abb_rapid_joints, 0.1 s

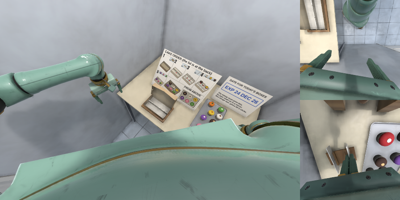R joints -7 89 -72 100 30 -17 105, 91 -538 56, 5 -4 -100, 59 80 0, 1. L joints 73 35 -89 102 107 -100 123, 412 139 246, -5 -2 -100, -42 91 0, 110. Torso joints 520. Base. Camera 85 -14 720, 47 -10 -87, -20 -98 0
T_ROB_R: MoveAbsJ [-7.0,89.2,-72.3,99.9,29.7,-16.9,105.4], vmax, fine, tool0;
T_ROB_R: g_MoveTo 1.0;
T_ROB_L: MoveAbsJ [72.8,35.0,-89.3,101.6,107.1,-100.4,122.9], vmax, fine, tool0;
T_ROB_L: g_MoveTo 109.7;
Set_torso [520.4];
Set_base [0.0,0.0,0.0];

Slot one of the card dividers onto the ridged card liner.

T_ROB_R: MoveAbsJ [-5.4,92.4,-70.4,109.6,31.9,-25.0,109.4], vmax, fine, tool0;
T_ROB_R: g_MoveTo 0.0;
T_ROB_L: g_MoveTo 110.0;
Set_base [-0.1,0.0,0.0];
